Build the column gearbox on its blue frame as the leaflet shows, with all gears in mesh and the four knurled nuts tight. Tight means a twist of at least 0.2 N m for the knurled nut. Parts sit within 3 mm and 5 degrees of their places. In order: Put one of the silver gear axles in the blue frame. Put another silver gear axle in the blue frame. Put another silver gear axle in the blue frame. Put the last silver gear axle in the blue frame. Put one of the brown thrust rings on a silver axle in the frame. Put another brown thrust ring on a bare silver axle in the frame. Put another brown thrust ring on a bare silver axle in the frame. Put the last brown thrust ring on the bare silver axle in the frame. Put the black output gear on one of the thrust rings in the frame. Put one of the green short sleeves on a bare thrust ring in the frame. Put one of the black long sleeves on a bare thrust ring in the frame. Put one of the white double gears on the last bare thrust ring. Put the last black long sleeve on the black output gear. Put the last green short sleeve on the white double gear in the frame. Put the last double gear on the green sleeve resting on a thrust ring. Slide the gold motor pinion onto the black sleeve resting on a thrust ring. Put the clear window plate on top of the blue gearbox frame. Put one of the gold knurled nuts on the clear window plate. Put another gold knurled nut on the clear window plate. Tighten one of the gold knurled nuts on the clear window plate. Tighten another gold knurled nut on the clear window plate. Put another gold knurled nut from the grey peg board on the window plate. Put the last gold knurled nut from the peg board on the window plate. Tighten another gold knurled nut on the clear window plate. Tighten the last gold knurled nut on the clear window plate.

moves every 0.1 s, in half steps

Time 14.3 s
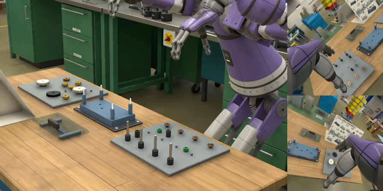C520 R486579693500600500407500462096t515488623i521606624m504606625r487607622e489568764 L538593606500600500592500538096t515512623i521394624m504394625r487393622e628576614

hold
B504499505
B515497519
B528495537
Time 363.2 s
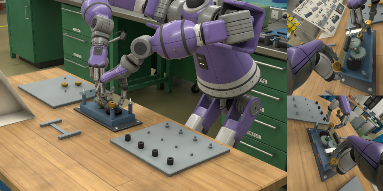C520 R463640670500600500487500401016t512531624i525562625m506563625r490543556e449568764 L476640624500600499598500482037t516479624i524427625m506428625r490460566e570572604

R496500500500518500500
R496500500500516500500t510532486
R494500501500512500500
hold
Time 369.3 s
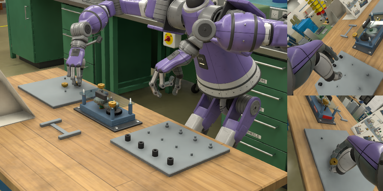C520 R434657724500600500482499402021t515528625i524563626m506564625r490541566e471589811 L519623601500600500597500524037t516479624i524427625m506428625r490460566e618579608

R498502500498502500500t501508498i499495499m500498499r500500499
Rt501514496i499493498m500496498r500500497
Rt501511498i499494499m500497499
Ri499494498r500500497
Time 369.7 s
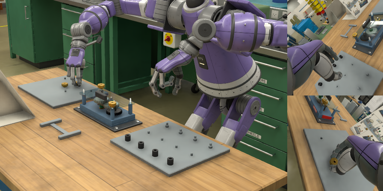C520 R434657724500600499481499402019t515529624i524562626m506564625r490541564e471589811 L519623601500600500597500524037t516479624i524427625m506428625r490460566e618579608

Rr500500497
Rm500496499
Rm500496498r500500497
hold
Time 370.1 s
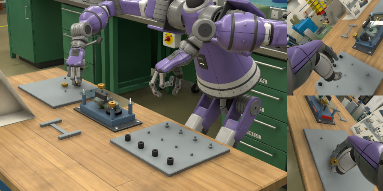C520 R434657724500600499481499402019t515529624i524562626m506564625r490541560e471589811 L519623601500600500597500524037t516479624i524427625m506428625r490460566e618579608

R500492502r500501497
R500478500
R500456498
R503436494r500501498
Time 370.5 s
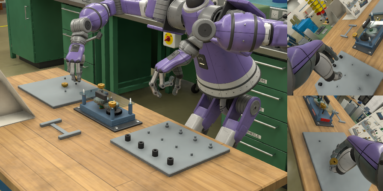C520 R434650724499600499481499402019t515529624i524562625m506564625r490542558e472589812 L519623601500600500597500524037t516479624i524427625m506428625r490460566e618579608

R512418483
R521412468500498500500
R533418448
R543434431502498498500
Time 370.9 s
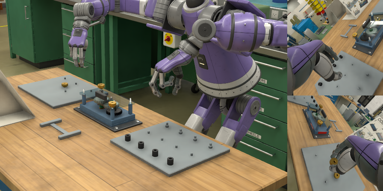C520 R438635718499600498482498402019t515529624i524562625m506564625r490543556e470587810 L519623601500600500597500524037t516479624i524427625m506428625r490460566e618579608

R552458420502498498500e456466450
R555476413500498500500t502511497i498493498r500501500e455460443 Le500496502
R558488409498496500500t502510497i498494498e454458433
R558496407500496500500e453458421
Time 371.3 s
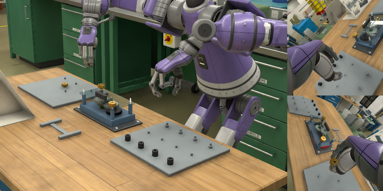C520 R451628697500600499484499401019t515529624i524562625m506564625r490543556e460579798 L519623601500600500597500524037t516479624i524427625m506428625r490460566e618579608

R558500409500496500500e456464414
R558500409t501512497i499493498e462466408
R560500409498496500500t502513497i499492498m500495499e469464399
R558500409t502514496m500495498e476468392
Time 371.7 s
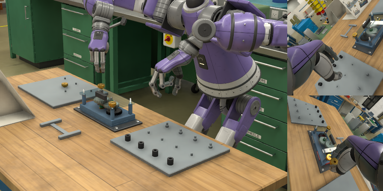C520 R464628677500600500487500401019t515529624i524562626m506564625r490543556e452571777 L519623601500600500597500524037t516479624i524427625m506428625r490460566e618579608

R558500409500498500500e482476389
R560500407500496498500e490480386
R560500407e499482385
R556500409498498500500e508486390
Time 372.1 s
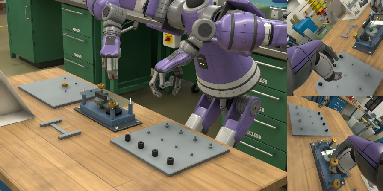C520 R475628660501600500488500401018t515530624i524562626m506564625r490543556e449566753 L519623601500600500597500524037t516479624i524427625m506428625r490460566e618579608

R558504407e514492390
R557506411498498500500e521498395
R548510424498498500500e522506411
R538516440e520510429
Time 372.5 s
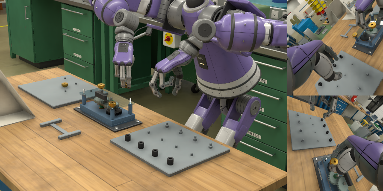C520 R487630641500600500490500401018t515530624i524562626m506564625r490543556e453565730 L519623601500600500597500524037t516479624i524427625m506428625r490460566e618579608

R522520463e513510456
R510518483
R503510494t501511497
Rt501509498i499494498m499496499
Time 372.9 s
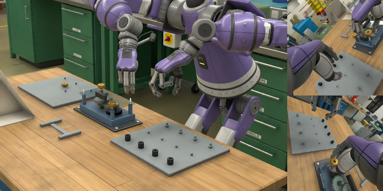C520 R490633636500600499490500401019t515530624i524562626m506564625r490543556e455567724 L519623601500600500597500524037t516479624i524427625m506428625r490460566e618579608

hold
hold
R500502500
R500506500
